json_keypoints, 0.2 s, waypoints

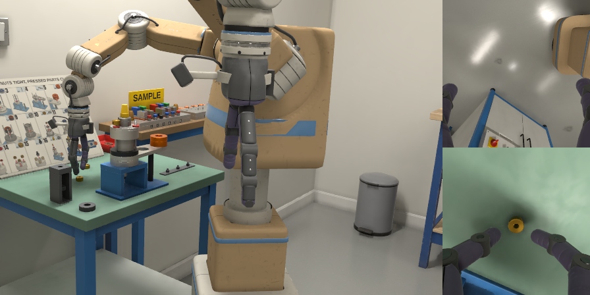R 456 -234 42, 0 0 -100, -23 -97 0, 32, tips 0 -25 146, 0 24 146. L 146 616 285, 0 0 -100, 0 -100 0, 126, tips 0 75 146, 0 -74 147. Base. Camera 257 1225 473, -14 -96 -24, -99 13 5
{"right": {"points": [456.2, -233.1, 161.6, 462.3, -208.2, 41.6, 450.5, -258.8, 41.7], "thumb": [0.0, -24.7, 145.9], "index": [0.0, 23.9, 146.2]}, "left": {"points": [146.4, 616.7, 405.2, 146.2, 543.4, 285.4, 146.1, 689.5, 285.1], "thumb": [0.0, 74.6, 146.0], "index": [0.0, -74.1, 146.5]}, "base": [0.0, 0.0, 0.000]}

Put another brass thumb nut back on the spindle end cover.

{"right": {"points": [456.2, -233.2, 142.4, 462.7, -207.9, 22.4, 450.7, -259.1, 22.4], "thumb": [0.0, -25.0, 145.8], "index": [0.0, 24.0, 146.1]}, "left": {"points": [146.5, 616.8, 405.2, 146.1, 543.5, 285.4, 146.1, 689.6, 285.0]}, "base": [-0.1, -0.1, 0.000]}
